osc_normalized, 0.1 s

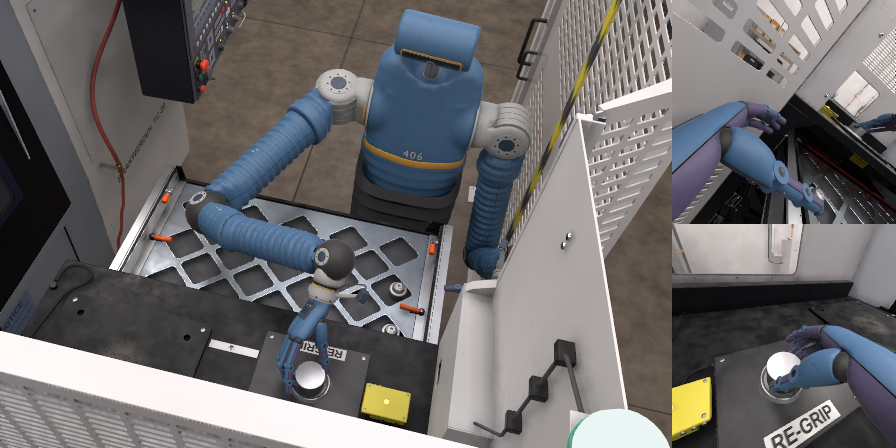R 856 -95 236, 44 40 -80, 70 -71 2, 68, tips 7 32 147, 24 126 137, 7 104 142, -11 100 137. L 554 192 117, 50 -86 -10, -86 -50 -5, 116, tips 15 27 139, 23 -111 142, 6 -111 142, -11 -111 137. Camera 1445 -20 1460, -62 -8 -78, -22 97 7

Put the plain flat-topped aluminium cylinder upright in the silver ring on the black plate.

[-0.001, -0.001, -0.003, 0.000, 0.000, 0.000, 0.10, 0.000, 0.000, 0.000, 0.000, 0.000, 0.000, 0.000, 0.000, 0.000, 0.000, 0.000, 0.000, 0.000, 0.000, 0.000, 0.000, 0.000, 0.000, -1.00, 0.000, 0.000, 0.000, 0.000, 0.000, 0.000, 0.000, 0.000, 0.000, 0.000, 0.000, 0.000]
